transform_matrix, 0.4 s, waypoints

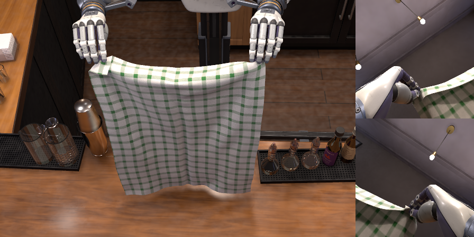R 869 -255 1691, 85 16 -50, 49 9 87, 0, tips 16 39 125, 23 50 126, 4 53 126, -13 47 122, -28 49 109. L 868 118 1692, 86 -15 -50, -49 8 -87, 0, tips 15 -41 124, 20 -49 125, 4 -51 126, -13 -46 121, -27 -49 109. Base. Camera 1639 40 2453, -61 -10 -79, -7 100 -7
right matrix: -0.183 0.491 0.852 0.869 0.983 0.092 0.159 -0.255 0.000 0.866 -0.499 1.691; gripper: 0.000; thumb: 0.016 0.039 0.125; index: 0.023 0.050 0.126; middle: 0.004 0.053 0.126; ring: -0.013 0.047 0.122; little: -0.028 0.049 0.109
left matrix: -0.167 -0.490 0.855 0.868 -0.986 0.084 -0.145 0.118 -0.001 -0.868 -0.497 1.692; gripper: 0.000; thumb: 0.015 -0.041 0.124; index: 0.020 -0.049 0.125; middle: 0.004 -0.051 0.126; ring: -0.013 -0.046 0.121; little: -0.027 -0.049 0.109
base: 0.000 0.000 0.000

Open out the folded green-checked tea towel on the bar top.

right matrix: -0.187 0.492 0.850 0.868 0.982 0.095 0.161 -0.255 -0.002 0.865 -0.501 1.692; thumb: 0.017 0.064 0.115; index: 0.020 0.038 0.121; middle: 0.005 0.045 0.122; ring: -0.012 0.047 0.121; little: -0.028 0.050 0.109
left matrix: -0.175 -0.494 0.852 0.868 -0.985 0.089 -0.151 0.118 -0.001 -0.865 -0.502 1.693; thumb: 0.018 -0.064 0.115; index: 0.020 -0.036 0.119; middle: 0.005 -0.043 0.122; little: -0.028 -0.050 0.109
base: 0.000 -0.001 0.000
